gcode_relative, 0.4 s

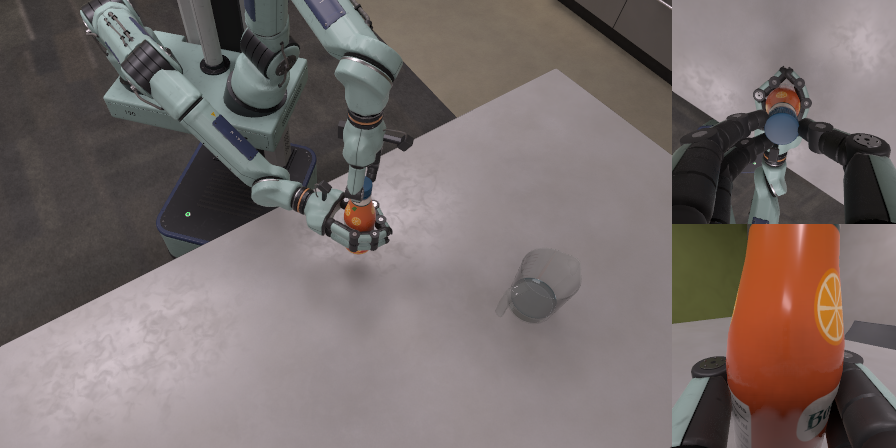R 474 618 140, 20 98 0, 98 -20 1, 0, tips 0 -11 173, 15 1 174, -15 1 174. L 463 563 282, 0 0 -100, 100 2 0, 29, tips 0 26 176, 15 -27 178, -15 -24 177. Camera 1088 688 1085, -54 -15 -83, -27 96 0

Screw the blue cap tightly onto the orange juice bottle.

T2 G91 G1 X-1.2 Y-1.7 Z-0.3 A0.5 B-0.3 C-24.5 S14.2
